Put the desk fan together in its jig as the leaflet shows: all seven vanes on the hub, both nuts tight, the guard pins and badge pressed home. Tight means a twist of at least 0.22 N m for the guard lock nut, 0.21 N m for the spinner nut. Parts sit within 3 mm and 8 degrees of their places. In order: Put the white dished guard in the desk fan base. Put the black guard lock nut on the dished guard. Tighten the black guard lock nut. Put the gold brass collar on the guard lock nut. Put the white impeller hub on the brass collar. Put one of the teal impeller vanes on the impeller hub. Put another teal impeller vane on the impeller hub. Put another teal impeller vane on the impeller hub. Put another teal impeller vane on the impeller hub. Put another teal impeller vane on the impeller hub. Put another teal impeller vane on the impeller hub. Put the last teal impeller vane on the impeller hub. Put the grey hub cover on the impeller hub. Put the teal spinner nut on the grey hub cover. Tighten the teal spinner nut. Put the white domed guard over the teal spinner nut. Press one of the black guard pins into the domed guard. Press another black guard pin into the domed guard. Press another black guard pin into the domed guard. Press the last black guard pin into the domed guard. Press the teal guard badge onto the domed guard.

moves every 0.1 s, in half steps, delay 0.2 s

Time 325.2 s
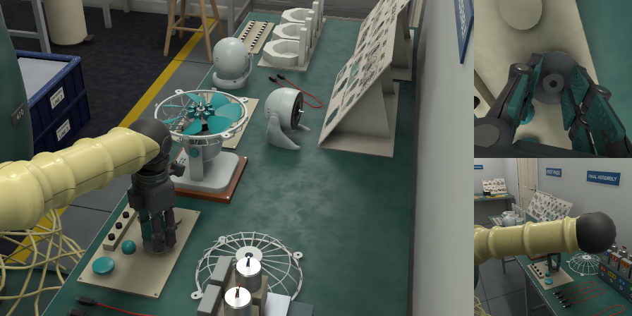C534 R459703475500600500559500420032e402609375

hold
R500500500499500499497
R500500500500500500490
R499500501500500500490
hold
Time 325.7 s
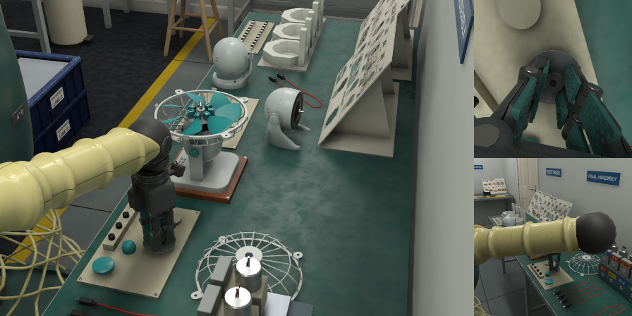C534 R459703474500600500559500419019e402609374

hold
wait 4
R501498501
R501496501
R500492500
R499488501
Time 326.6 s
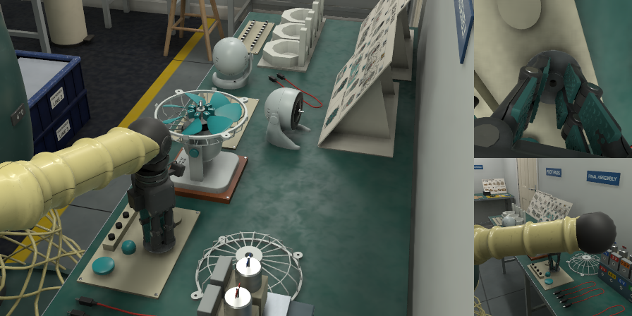C534 R459703474500600500559500419019e402609375

R499486501
R500488503
R501490501
R500488500
R500488500
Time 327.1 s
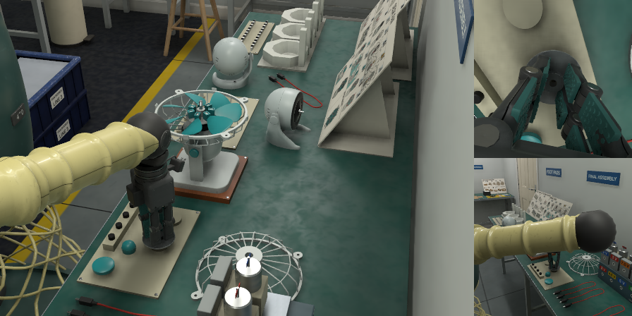C534 R459700475500600500559500419019e402608374

R499488501
R499488501
R500488500
R501490501
hold
